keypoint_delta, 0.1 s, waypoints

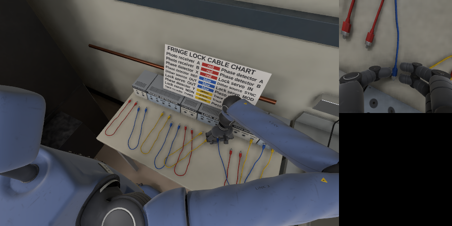R 227 986 429, 0 100 0, -100 0 -2, 16, tips 0 -20 158, 15 18 160, -15 19 160. Base. Camera 1001, -6 84 54, 100 7 0

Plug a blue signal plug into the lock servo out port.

R500514499505500501496500502t500500500i500500500m500500500 B500500500
